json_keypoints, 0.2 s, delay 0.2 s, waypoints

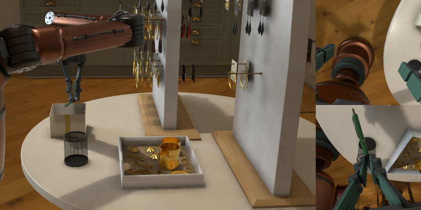R 461 -361 195, -53 -5 -85, 35 -92 -16, 8. L 427 -70 271, 0 0 -100, 0 -100 0, 138. Camera -1222 -460 749, 94 -11 -33, -11 -99 3
{"right": {"points": [524.7, -354.6, 296.8, 456.0, -347.8, 197.6, 465.9, -374.0, 193.1]}, "left": {"points": [426.8, -70.1, 390.7, 426.9, -149.0, 270.6, 426.7, 9.0, 270.8]}}

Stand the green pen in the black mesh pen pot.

{"right": {"points": [491.1, -364.9, 284.0, 399.2, -354.1, 206.8, 401.6, -374.2, 203.9]}, "left": {"points": [426.4, -69.7, 390.6, 426.5, -148.6, 270.6, 426.3, 9.4, 270.6]}}
